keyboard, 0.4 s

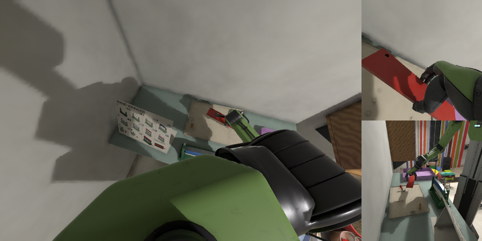R 312 727 354, 5 100 -7, 52 3 85, 52, tips 14 15 124, 24 82 125, 6 82 125, -10 43 56. Base. Camera 906, 0 90 44, 100 0 0

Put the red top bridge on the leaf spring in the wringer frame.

> d14 r23 s86 k2 e13 x15
